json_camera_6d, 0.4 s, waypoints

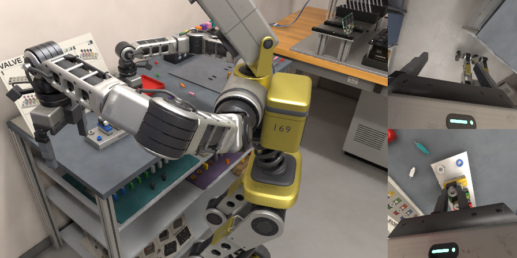R -246 -109 1360, -1 81 59, 68 44 -59, 21. L -282 38 778, -1 81 59, 30 -56 77, 110. Base. Camera 805, 1 -81 -59
{"right": {"position": [-0.246, -0.109, 1.360], "rotation": [0.734, -0.395, 0.552, 0.679, 0.436, -0.591], "gripper": 0.021}, "left": {"position": [-0.282, 0.038, 0.778], "rotation": [-0.954, -0.182, 0.241, 0.301, -0.557, 0.774], "gripper": 0.110}, "base": [0.000, 0.000, 0.000]}

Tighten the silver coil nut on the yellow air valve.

{"right": {"position": [-0.246, -0.108, 1.359], "rotation": [0.572, -0.479, 0.666, 0.820, 0.342, -0.459], "gripper": 0.036}, "left": {"position": [-0.283, 0.038, 0.778], "rotation": [-0.954, -0.182, 0.240, 0.301, -0.557, 0.774], "gripper": 0.110}, "base": [0.000, 0.000, 0.000]}
